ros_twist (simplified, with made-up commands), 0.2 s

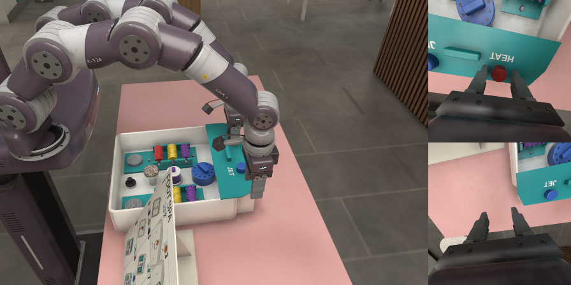R 551 -285 1002, 0 0 -100, -2 100 0, 50. L 555 19 903, 0 0 -100, -2 100 0, 50. Base. Camera 380 -839 1637, 10 75 -66, 99 -13 0

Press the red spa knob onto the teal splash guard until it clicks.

right_twist: {linear: {x: 0.000, y: 0.000, z: 0.000}, angular: {x: 0.00, y: 0.00, z: 0.00}}
right_gripper: {position: 0.050}
left_twist: {linear: {x: 0.001, y: -0.004, z: 0.050}, angular: {x: 0.00, y: 0.00, z: 0.00}}
left_gripper: {position: 0.050}
cmd_vel: {linear: {x: 0.000, y: 0.000}, angular: {z: 0.00}}
